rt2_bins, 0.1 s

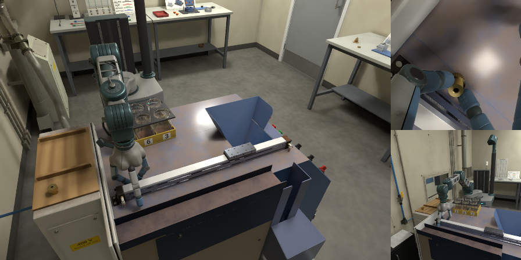R 704 -95 27, 0 0 -100, -1 100 0, 14, tips 0 -16 157, 104 0 153, 0 17 157, -103 0 153. Base. Camera 1316 -132 696, -72 32 -62, 40 92 1

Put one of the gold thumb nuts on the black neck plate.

0 128 129 135 128 126 128 255 128 128 128 127 128 128 128 128 128 130 128 129 128 128 128
